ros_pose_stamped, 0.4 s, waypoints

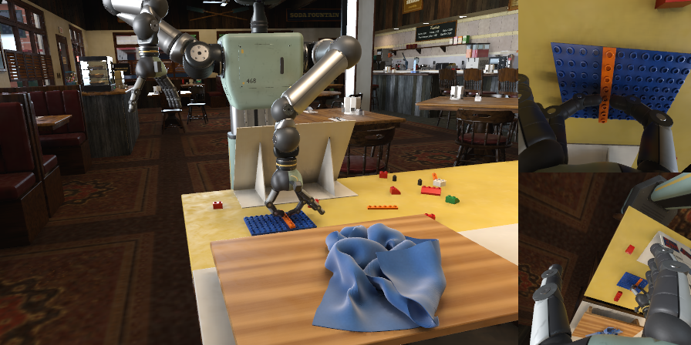R 279 -403 349, 0 0 -100, -49 87 0, 126, tips 0 -75 145, 23 74 147, 0 74 147, -23 74 147. L 520 -45 22, 1 -1 -100, -1 -100 1, 10, tips 0 16 129, 23 -102 129, 0 -11 130, -23 -99 132. Base. Camera 1552 -350 450, -94 21 -26, 22 97 -3
right_pose: {position: {x: 0.2790, y: -0.4027, z: 0.3489}, orientation: {x: 0.255, y: -0.967, z: -0.002, w: 0.001}}
right_gripper: {position: 0.1261}
right_thumb: {thumb_x: 0.0000, thumb_y: -0.0753, thumb_z: 0.1451}
right_index: {index_x: 0.0230, index_y: 0.0736, index_z: 0.1467}
right_middle: {middle_x: 0.0000, middle_y: 0.0736, middle_z: 0.1467}
right_ring: {ring_x: -0.0230, ring_y: 0.0736, ring_z: 0.1467}
left_pose: {position: {x: 0.5201, y: -0.0446, z: 0.0219}, orientation: {x: 1.000, y: -0.003, z: 0.004, w: 0.006}}
left_gripper: {position: 0.0096}
left_thumb: {thumb_x: 0.0000, thumb_y: 0.0158, thumb_z: 0.1290}
left_index: {index_x: 0.0230, index_y: -0.1023, index_z: 0.1291}
left_middle: {middle_x: 0.0000, middle_y: -0.0114, middle_z: 0.1305}
left_ring: {ring_x: -0.0230, ring_y: -0.0993, ring_z: 0.1321}
base: {forward: 0.0000, left: 0.0000, turn_left: 0.000}

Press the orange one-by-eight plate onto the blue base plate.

right_pose: {position: {x: 0.2790, y: -0.4028, z: 0.3488}, orientation: {x: 0.255, y: -0.967, z: -0.002, w: 0.001}}
left_pose: {position: {x: 0.5201, y: -0.0446, z: 0.0219}, orientation: {x: 1.000, y: 0.001, z: 0.001, w: 0.000}}
left_gripper: {position: 0.0000}
left_thumb: {thumb_x: 0.0000, thumb_y: 0.0102, thumb_z: 0.1292}
left_index: {index_x: 0.0230, index_y: -0.1024, index_z: 0.1290}
left_middle: {middle_x: 0.0000, middle_y: -0.0038, middle_z: 0.1305}
left_ring: {ring_x: -0.0230, ring_y: -0.1032, ring_z: 0.1285}
base: {forward: 0.0002, left: -0.0001, turn_left: 0.000}
